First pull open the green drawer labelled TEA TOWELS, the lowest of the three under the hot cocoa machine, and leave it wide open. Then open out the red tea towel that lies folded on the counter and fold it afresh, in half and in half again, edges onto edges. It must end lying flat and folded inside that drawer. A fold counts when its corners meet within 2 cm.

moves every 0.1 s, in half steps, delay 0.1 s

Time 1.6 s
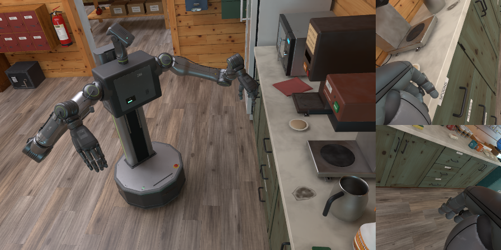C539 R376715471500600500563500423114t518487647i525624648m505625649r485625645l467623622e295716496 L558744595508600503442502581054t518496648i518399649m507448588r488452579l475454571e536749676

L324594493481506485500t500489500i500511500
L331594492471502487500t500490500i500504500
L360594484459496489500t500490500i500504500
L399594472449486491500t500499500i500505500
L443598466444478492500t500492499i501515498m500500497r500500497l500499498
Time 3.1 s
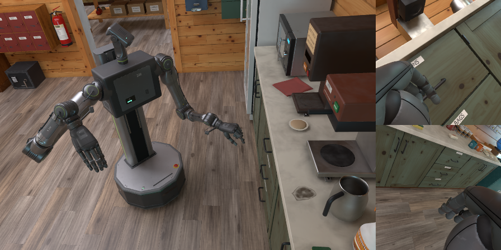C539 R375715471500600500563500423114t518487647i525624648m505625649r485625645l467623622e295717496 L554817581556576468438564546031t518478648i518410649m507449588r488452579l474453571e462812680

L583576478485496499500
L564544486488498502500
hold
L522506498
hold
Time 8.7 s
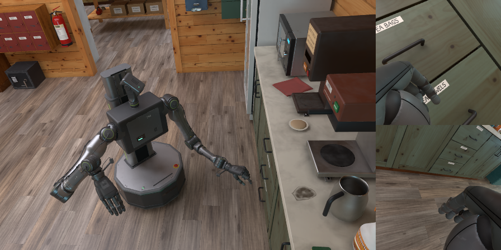C539 R375798471500600500563500423114t518487647i525624648m505625649r485625645l467623622e294799496 L566911578556574464438567541031t518478648i518410649m507449588r488452579l474453571e470891678

R500554502e504562499 L500556502e500558498
R500552502e506560499 L500554500e500558498
R500550502e507558497 L500550500e502558498
R500544502e509556496 L500544500e502558500
R498536502e509548496 L500536500e502550500
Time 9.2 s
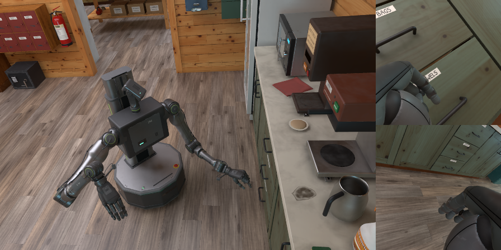C539 R376810471500600500563500423114t518487647i525624648m505625649r485625645l467623622e295812496 L566923578556574464438567541031t518478648i518410649m507449588r488452579l474453571e470905678

R498526502e507536497 L500528502e502538500
R498516502 L500518502
hold
hold
hold
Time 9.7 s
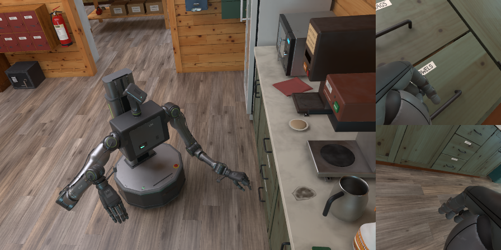C539 R375814471500600500563500423114t518487647i525624648m505625649r485625645l467623622e295816496 L566927578556574464438567541031t518478648i518410649m507449588r488452579l474453571e470909678

hold
hold
L526500499
L553502500498498500500
L583506498
L593516498
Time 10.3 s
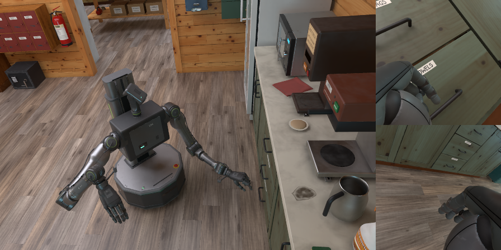C539 R375815471500600500563500423114t518487647i525624648m505625649r485625645l467623622e295817496 L571927578557574464438567540031t518478648i518410649m507449588r488452579l474453571e475907677

L589528497
R500498502 L575540496
L550548496500500502500
L530550498
L514548499
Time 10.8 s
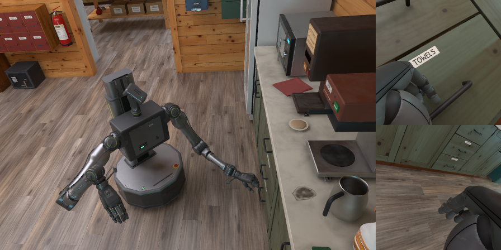C539 R375815471500600500563500423114t518487647i525624648m505625649r485625645l467623622e295817496 L585934577556574464437567540031t518478648i518410649m507449588r488452579l474453571e485903673

L504544501
L500532500
hold
Li500501501
hold
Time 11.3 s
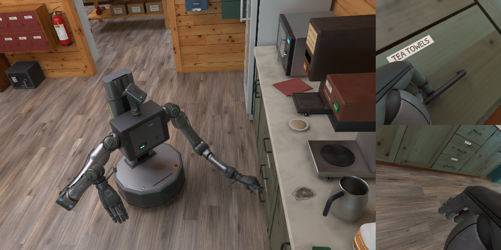C539 R375815471500600500563500423114t518487647i525624648m505625649r485625645l467623622e295817496 L587939577557574464438567540031t518478648i518409649m507448588r488452579l474453571e485902671

hold
Li501504500
Lt500499500i501502500
Lt499496500
Lt500496500
Lt500496500
Lt500497500
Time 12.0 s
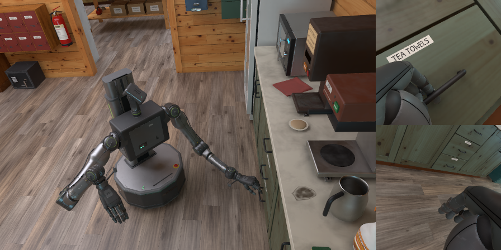C539 R375815471500600500563500423114t518487647i525624648m505625649r485625645l467623622e295817496 L587939577557574464438568540027t518474648i518408650m507448588r488452579l474453571e485903671

Lt500497500
Lt500497500
Lt500497500
Lt500497500
Lt500497500
Lt500497500
Lt500497500
Lt500497500
hold
Lt500497500
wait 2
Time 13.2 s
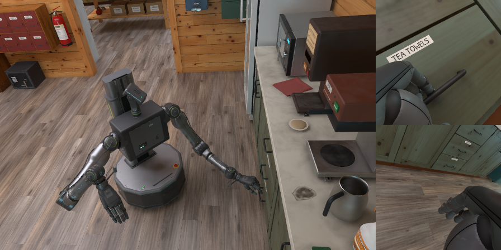C539 R375815471500600500563500423114t518487647i525624648m505625649r485625645l467623622e295817496 L587939577557574464438568540017t518463648i518408650m507448588r488452579l474453571e485903671

Lt499498500
Lt499498500
hold
Lt500497500
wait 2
Lt500497500
hold
Lt500497500
Lt500497500
hold
Lt500498500
Lt500498500
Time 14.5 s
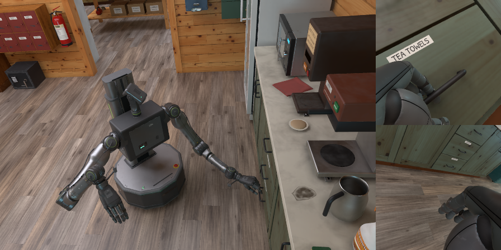C539 R375815471500600500563500423114t518487647i525624648m505625649r485625645l467623622e295817496 L587939577557574464438568540008t518454648i518408650m507448588r488452579l474453571e485903671

Lt500497500
hold
Lt500497500
hold
Lt500500499i500504499
Lt500493497i501512498m500500498r500500498l501500498
Lt501483493i502522496m500500496r500500496l501500497
Lt502477490i503528494
Lt502484492i503525494m500500496r500500496l501500497
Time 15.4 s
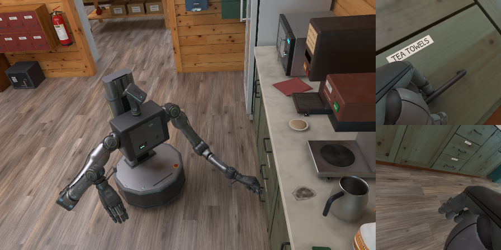C539 R375815471500600500563500423114t518487647i525624648m505625649r485625645l467623622e295817496 L587939577557574464438567540000t519439643i518414648m507447585r488452576l475453569e486902670

L495516505500500502500t501491496i503523494m500500496r500500497l501499497
L495518505t500498500i503518496m500500497r500500497l501499497
Lt499505503i501509499m500500497r500499497l500500497
Lt498512506i500500501m500500497r500499497l500500497
Lt498516506i500496501m500500497r500499497
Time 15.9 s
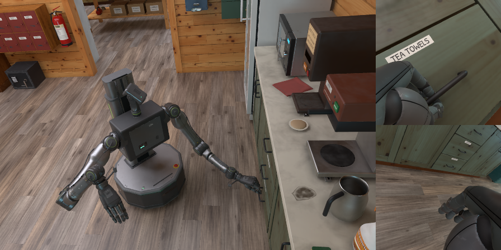C539 R375815471500600500563500423114t518487647i525624648m505625649r485625645l467623622e295817496 L587939577557574464438568539000t520433641i518419648m507446579r488452571l475453564e486902670

Lt499508503i501501500l500499498
Lt501492496i502513497m500502499r499498499l500499500
Lt503479490i504524493r499498499l500499500
L497516507i503523494m501501498r500498499l500499499
Lt501490496r500499498
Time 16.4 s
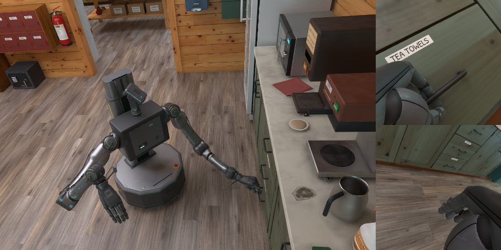C539 R375815471500600500563500423114t518487647i525624648m505625649r485625645l467623622e295817496 L587939577557574464438567540000t520435641i519420647m507446577r488450569l474451563e486902670

Lt500499500i502512497m500499497r500499497l500499498
Lt499507503i501504500l500499498
Lt499515505i500496501m500499497r500499497l500499498
Li500495502m501502499r500499500l501500500
Lt500499500i501506499m501503502r500501503l501501503
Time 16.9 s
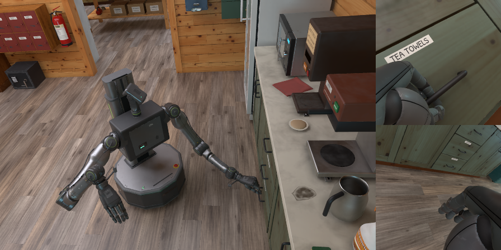C539 R375815471500600500563500423114t518487647i525624648m505625649r485625645l467623622e295817496 L587939577557574464438567540000t519442645i518417648m507443575r488449565l474450560e486902670

L495516507t502484493i503520495
L485516509500502502500t502479491i503524493m500502501r500501501l501501501
L470516512501504504500t502486493m500501499r500499499l500500499
L444516517501508504500t500495498i502518496m500500498r499499497l500499498
L422514519501510504500t499503502i501509499m500499497l500499498
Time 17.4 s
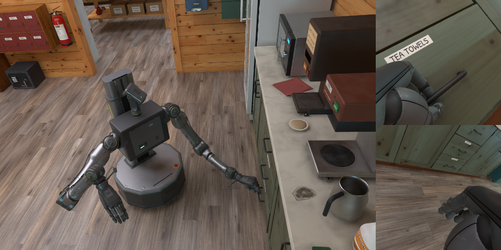C539 R375815471500600500563500423114t518487647i525624648m505625649r485625645l467623622e295817496 L585939577556574463438567541000t520432640i518420648m508446576r488449568l474451561e484903672

L399514523503514506500t499511504i501501500r500499497l500499498
L381512527503516506500t499514505i501496501m500501498
L367512528505518505500t499508503i501502500m500503502r500501502l501501502
L361508527503520506500t501492497i502516497m500503503r500501504l501502504
L358508525503522506500t503479490i504529492l501501503
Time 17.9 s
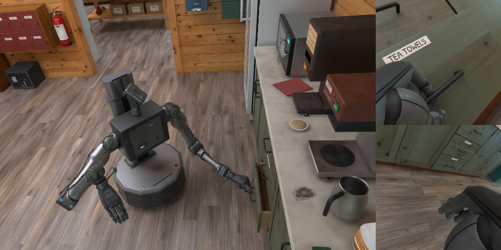C539 R375815471500600500563500423114t518487647i525624648m505625649r485625645l467623622e295817496 L565939580551576460440565548000t519444645i517412649m507446575r488449566l474450560e469910682

L364506526503520506500t502481491m500500501r500499500l501500500
L398508522503516506500t501490495m500500499l500499499
L438510516t499500500i502513497m500499497r499499497l500499498
L471512510t499508503i501504500l500499498
Lt498515506i500496502m500499497r500499497l500499498
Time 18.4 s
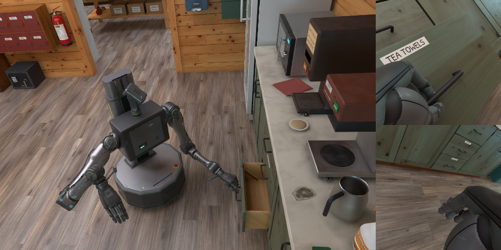C539 R375815471500600500563500423114t518487647i525624648m505625649r485625645l467623622e295817496 L546938582546578457444562555000t520432641i519421647m507446575r488449567l474450561e456913687

Lt498514505i500495501m500501501r500500499l501500500
Lt499505502i500502500m500502504r500501503l501502503
Lt501489495i502515496m500503505r500502504l501502504
R500492502 L498512502t503478490i504525493m500502503l501501502
R500484502e502488500 Li503524493m500500501r500500499l500499499e498488498
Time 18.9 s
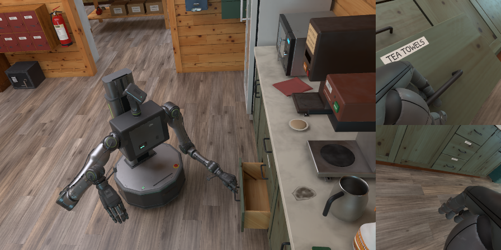C539 R375815471500600500563500423114t518487647i525624648m505625649r485625645l467623622e296817496 L544938583545578457444562555000t519439643i518418648m507447576r488450569l474451563e455913688

R500472502e502476500 Lt501490496i503521494m500499500r500499498e495476497
R500462502e500466500 Lt500499500i502512497m500499497r500499497l500499498e495462495
R500454502e500458500 Lt499506503i501504500r500499497l500499498e495456495
R500452502e502456500 Lt499514505i500495502m500499497l500499498e495454493
R500452502e502456500 Lt498513504m500501501r500499500l501500500e497454493
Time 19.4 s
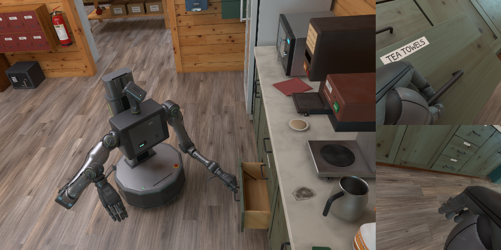C539 R375809471500600500563500422114t518487647i525624648m505625649r485625645l467623622e295810496 L544938582545578457444562555000t520436643i519421648m507445573r488449566l473450560e455906687

R502458502e502462500 L497512505t499505502i500501500m500502504r500501503l501502503e497460493
R502468502e502472500 Lt501489495i502514496m500503505r500501504l501502504e499468494
R502480502 Lt503478490i503524492m500502503r500501502l501501502
Lm500500501r500500499l501499500
R500494502 L498512502t501490495m500499500r499499498l500499498
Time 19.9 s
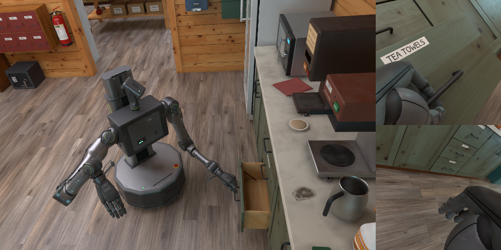C539 R375802471500600500563500423114t518487647i525624648m505625649r485625645l467623622e296805496 L544938583545578457444562555000t520433641i518422647m507447575r488450569l474451563e454901686

Lt500498499i502512497m500499498r499499497l500499498
Lt499505502i501504500m500499497r500499497l500499498
Lt499513505i500496502r500499497l500499498
Lt499513505i500494502m500501501r500499500l501500500
L493512505t499506502i500499500m500503504r500501503l501501503
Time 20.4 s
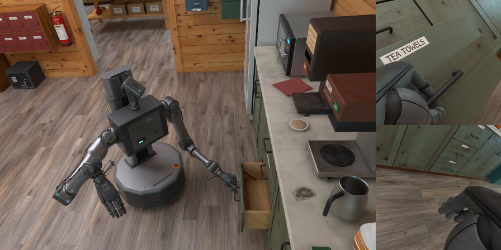C539 R375802471500600500563500423114t518487647i525624648m505625649r485625645l467623622e296804496 L544938582544578457444562555000t519444645i518418649m507444573r488448565l474450559e455901686

L463510509502506502500t501490496i502512497m500503505r500502504l501502504
L425508512503512504500t503478490i503523493m500502503r500501502l501501502
L389508517503516506500i503523493m500501500l500500499
L368508521505518505500t501490495m500500499r500499498
R500498502 L360506523505520505500t500498499i503514497m500499497r500499497l500499498
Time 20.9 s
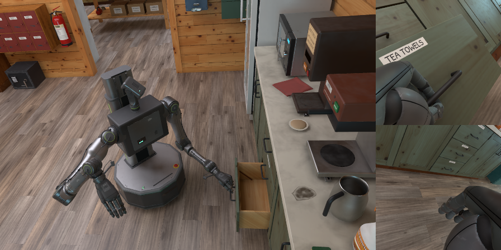C539 R375802471500600500563500423114t518487647i525624648m505625649r485625645l467623622e295804496 L531938584541580455447560560000t520432640i518421647m507447575r488450568l474451562e444902690

L358506523505522505500t499505502i501506499l500499498
L356504524505524505500t498513505i500498501m500499497r499499497l500499498
L358504523503524506500t498514505i500495501m501500500r499499499l500499500
L366502522503522506500t499508503i501499501m500502504r500501503l501501503
L379500519503520506500t501492497i502514498m500502506r500502504l501502504
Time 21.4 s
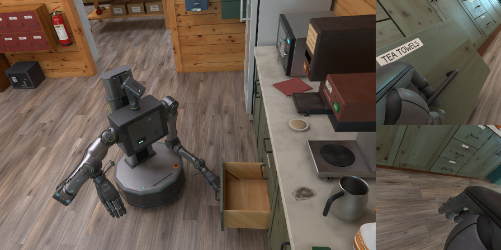C539 R375802471500600500563500423114t518487647i525624648m505625649r485625645l467623622e296805496 L505939588533582454454557568000t518446646i517413649m508446574r488449566l473450560e421901694

L399500515503518506500t503480491i505526493m500501504r500501503l501501502
L419500511t503480491i505527492m500500501r500499500l501500500
L445502509501512504500t501488495m500500498r500499498l500499499
Lt500495498i503520495m500499497r500499497l500499499
Lt500493497i503521494
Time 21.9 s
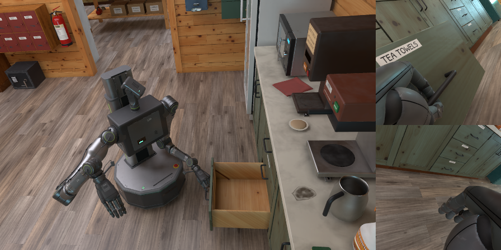C539 R375802471500600500563500423114t518487647i525624648m505625649r485625645l467623622e296805496 L490938590529583453457555571000t520431640i518420647m508446576r488449567l474451560e407898693

Lm500500498
Li504522494
hold
Li503519496
L496502503t500497499i501508499
L498498502t500501500i500500499m500500501l500500501
L500496502i500500499m500500501l500500501
L502492502t500501500m500499500l500500501
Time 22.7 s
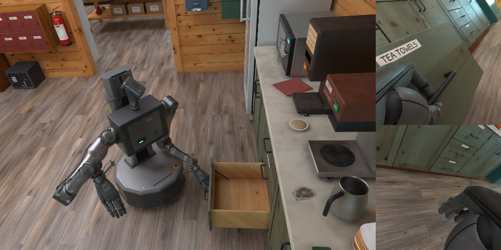C539 R375802471500600500563500423114t518487647i525624648m505625649r485625645l467623622e296805496 L490938590528584453458554572000t521432641i517416648m508446575r488449566l474451559e407898694

Lt500502500i501501500m500500499l501500500
Lt499503500i501500500l500499500
Lt499511503i500495501m500501502r500501502l500501502
Lt498524505i500488501m500502508r500501504l499502505
Lt499528506i501487501m500502509r501503505l500503510
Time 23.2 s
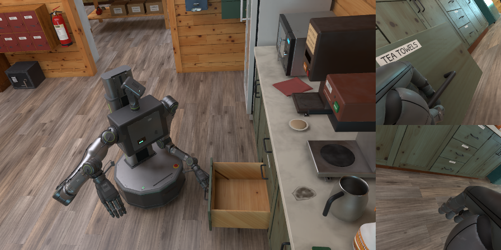C539 R375802471500600500563500423114t518487647i525624648m505625649r485625645l467623622e296804496 L490938590527584453458555572000t519444644i517410649m508447578r488450568l475452560e408898694

Lt499527504m500501509r501502507l499502510
Lt499518502i500499500m500501506r500501504l500501508
Li500503500r500500503l500500508
Lt500505500m500500502r499500502l500499507
Li500504500r499500502l500498507
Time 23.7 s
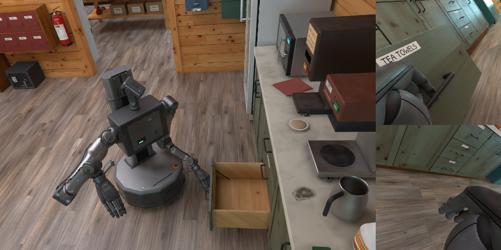C539 R375802471500600500563500423114t518487647i525624648m505625649r485625645l467623622e296805496 L490938590527584452458555572028t518472648i517402649m508448588r489452575l475455572e408898695

L502496500500502500500m500500501r499500502
Li501505500r500500502l500498504
Li502506501m500500501
R500494502 L502492500
R500490502e500494500 L502488500i502507500e509496502
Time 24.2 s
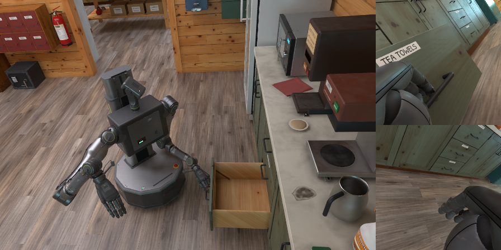C539 R375802471500600500563500423114t518487647i525624648m505625649r485625645l467623622e296805496 L490938590528583452458555572030t518473647i517402650m508448589r488452579l476454575e407898694

R500482502e500486500 L502480500i503508500l499498501e511488502
R501474504e498478500 L502470500e511478502
R499464504e498468500 L502460500i503508500l499498500e511468502
R499456504e500460500 L502452500l498498499e511460502
R500448502e500452500 L502444500i502507499e511452502
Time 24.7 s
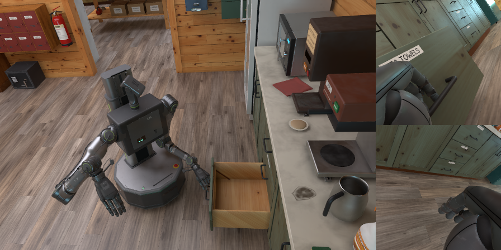C539 R375798471500600500563500423114t518487647i525624648m505625649r485625645l467623622e296801495 L490934590528583453457555572028t518473647i518405650m508448589r489452578l476453574e407895694

R500440502e502446500 L502436500i501504499l498498499e511446502
R500432502e504440497 L502428500i499498500l499499499e508442500
R500426502e506436497 L502424500i498496500m500500499e506442501
R500426502e506436497 L502426500e506442499
R500432502e504440499 L502432500i499500500e506442501
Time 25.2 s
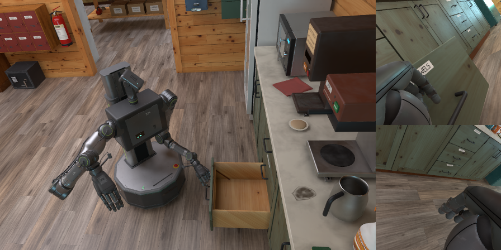C539 R375785471500600500563500423114t518487647i525624648m505625649r485625645l467623622e296788495 L490920590527584452458555572027t518473648i518408649m508448588r488452578l474452571e408882694

R500438502e500442500 L502438500l500501500e506442499
R500438502e500442500 L502436500i500502500e506442499
R500440502e500444500 L502438500i500503500l501501500e506442499
R500438502e500442500 L502438500i500503500e504442499
R501438504e500442500 L500438500i500503500e504442499
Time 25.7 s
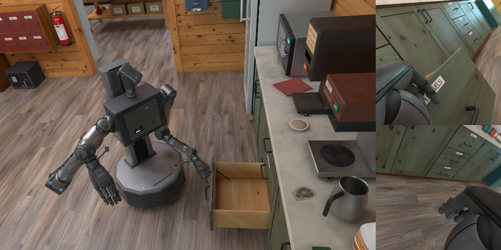C539 R375773471500600500563500423114t518487647i525624648m505625649r485625645l467623622e296776495 L490908590527584452458555573025t518473647i518411649m508448588r488452578l475453571e408871695

R501440504e500442500 L500440502i500503500e502440500
R501438504e500442500 L500438502i500503500e500440500
R498436502e502440500 L500436502i500503500e500440500
R500436502e502442500 L500438502e500442498
R500438502e502442500 L500440500e500442498
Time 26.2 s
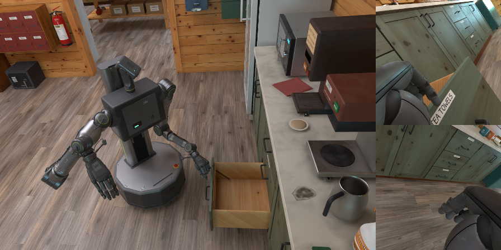C539 R375762471500600500563500423114t518487647i525624648m505625649r485625645l467623622e296765495 L490897590527584452459555573023t518473648i518414649m508448588r488452578l475453571e408859695

R500440502e500444500 L500442500e500442498
R500440502e500444500 L500442500e500442498
R500442502e500444500 L500442502e500442498
R501438504e500442500 L500440502e500442498
R501438504e500442500 L500440502e500440500
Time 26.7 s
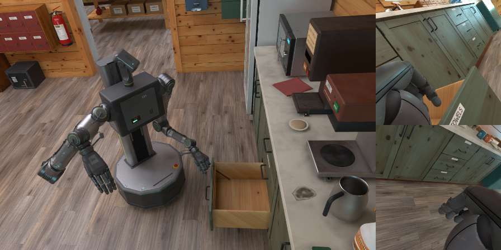C539 R375751471500600500563500423114t518487647i525624648m505625649r485625645l467623622e296754495 L490886590527584452458555573023t518473648i518415649m508448588r488452578l475453571e408848695

R501434504e502440500 L500438502e500440498
R498436502e500442500 L500438502e500440498
R498440502e500444500 L500440502e500442498
R500442502e500446500 L500442500e500442498
R500440502e500444500 L500442500e500442498
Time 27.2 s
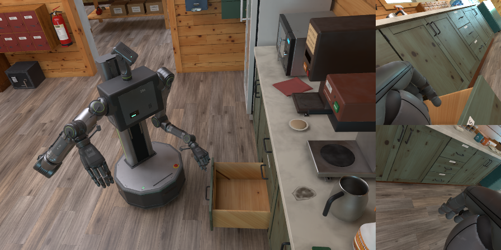C539 R375739471500600500563500423114t518487647i525624648m505625649r485625645l467623622e296742495 L490874590527584452458555573023t518473648i518415649m508448588r488452578l475453571e408837695

R501438504e502442500 L500440500e500440498
R501436504e502442500 L500438502e500440498
R501436504e502442500 L500438502e500440498
R501438504e502442500 L500440502e500440498
R500436502e502442500 L500438502e500440498
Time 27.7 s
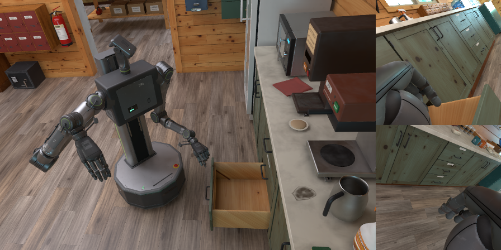C539 R375728471500600500563500423114t518487647i525624648m505625649r485625645l467623622e296731495 L490863590527584452458555573023t518473648i518415649m508448588r488452578l475453571e408825695

R500438502e500442500 L500440502e500440498
R500436502e502442500 L500438502e500440498
R501438504e500442500 L500440502e500440498
R501438504e500442500 L500440502e500440498
R501438504e500442500 L500438502e500440498
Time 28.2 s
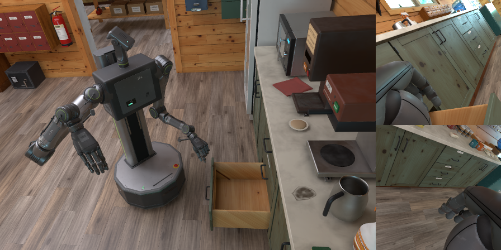C539 R376716471500600500563500423114t518487647i525624648m505625649r485625645l467623622e296719495 L490851590527584452458555573023t518473648i518415649m508448588r488452578l475453571e408814695

R498438502e500442500 L500438502e500440498
R498440502e500444500 L500440502e500442498
R498444502e498448500 L500448502e502444498
R501452504e496452503 L500454502e502444498
R501462504e498462502 L500464500e502454498
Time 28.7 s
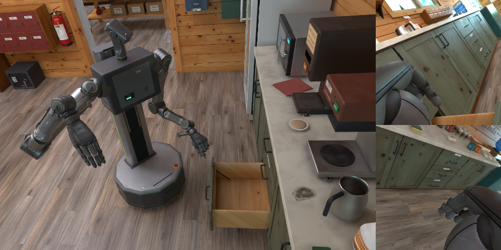C539 R375707471500600500563500423114t518487647i525624648m505625649r485625645l467623622e296710495 L490841590527584452458555573023t518473648i518415649m508448588r488452578l475453571e408805695

R501472504e498472502 L500472500e502466498
R501480504
L500488502
hold
hold
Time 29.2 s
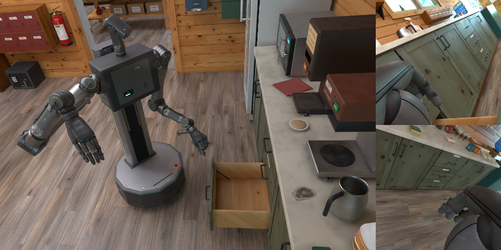C539 R375702471500600500563500423114t518487647i525624648m505625649r485625645l467623622e295705496 L490837589527584452459555573023t518473648i518415649m508448588r488452578l475453571e409798695

hold
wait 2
R500488502e502492500 L500490502e500490498
R500472502e502476500 L500474502e500474498
R501450504e502458500 L500452502e500456498
R501434504e506444497 L498436502e497446496
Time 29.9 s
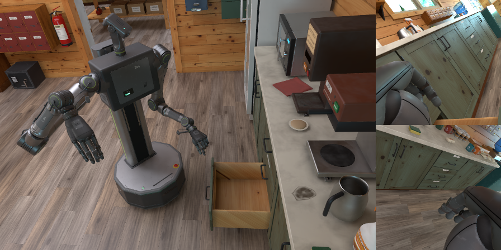C539 R375699471500600500563500423114t518487647i525624648m505625649r485625645l467623622e296702496 L490834590527584452458555573023t518473648i518415649m508448588r488452578l475453571e409795695

R501428504e506438497 L498430502e497442496
R501430504e506440497 L500432502e499442496
R501436504e504442499 L500436502e502442498
R501444504e500446500 L500444502e502442498
R499458504e494456503 L500458502e504448497
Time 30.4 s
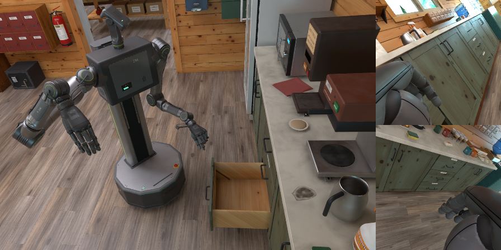C539 R376687471500600500563500423114t518487647i525624648m505625649r485625645l467623622e296690495 L490822590527584452458555573023t518473648i518415649m508448588r488452578l475453571e408784695

R499474504
hold
hold
hold
L517482513500496502500t500503500i500498500
L534468528501490504500t500507500i500494500
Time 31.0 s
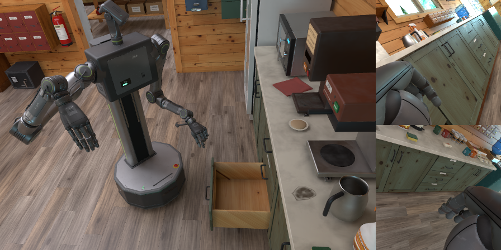C539 R375684471500600500563500423114t518487647i525624648m505625649r485625645l467623622e295686496 L490819590527584452458555573023t518473648i518415649m508448588r488452578l475453571e409780695

L560446548503484506500t500510500i500491500
R501496504 L579430562503478507500
L596414575504474509500
L608406583504470511500
L615398590504466511500
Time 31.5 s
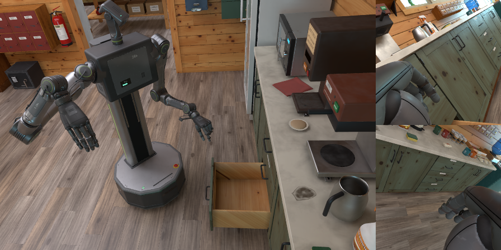C539 R375684471500600500563500423114t518487647i525624648m505625649r485625645l467623622e295686496 L503808600527586457448551568038t518483648i518406649m508448588r488452578l475453571e422781706

L622392593504464511500
L624390592506462511500
L621394591506464509500
L615398588506464509500
L610404583506466509500
